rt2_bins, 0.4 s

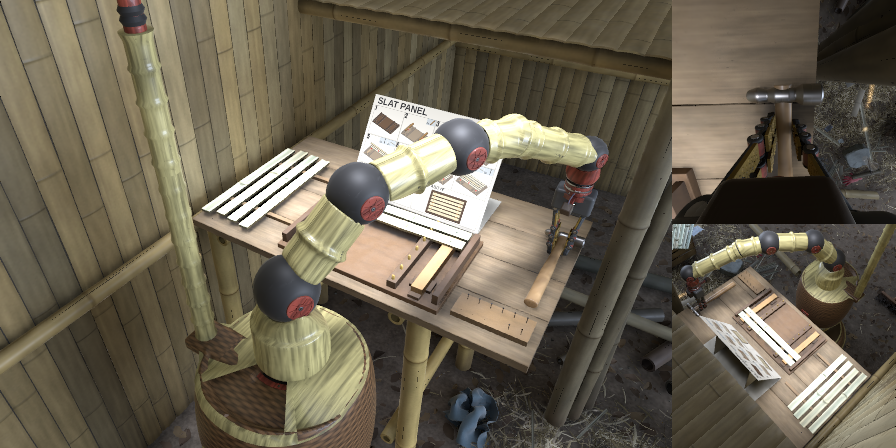R 706 -380 800, -1 0 -100, 1 -100 0, 23. Base. Camera -522 -485 1713, 66 44 -61, 54 -84 -2

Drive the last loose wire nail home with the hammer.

0 128 128 128 128 128 128 174 128 128 128
